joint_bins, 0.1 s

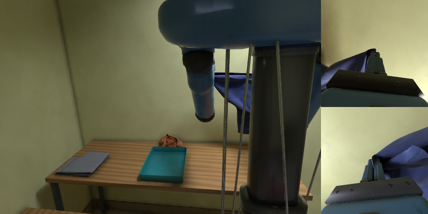R joints -5 22 112 -6 -49 -86, 726 -180 575, 100 0 -9, -9 0 -100, 7. L joints -6 33 112 -6 -76 -86, 727 166 605, 94 0 -35, 35 0 94, 1. Torso joints 838. Base. Camera -696 204 746, 95 20 -25, 19 -98 -7

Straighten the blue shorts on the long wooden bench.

128 126 128 129 131 130 17 128 128 128 127 128 128 1 128 128 128 128
